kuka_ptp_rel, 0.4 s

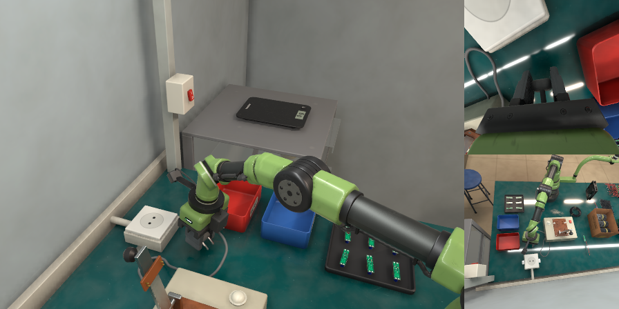R joints 24 83 35 -15 61 155, 440 -190 35, 16 -5 -99, -27 -96 0, 31. Camera 191 338 602, 28 -80 -53, -94 -34 2

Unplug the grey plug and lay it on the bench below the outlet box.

PTP_REL {A1 0.05, A2 1.47, A3 -1.06, A4 0.17, A5 -0.49, A6 0.08}
GRIP(0.0)
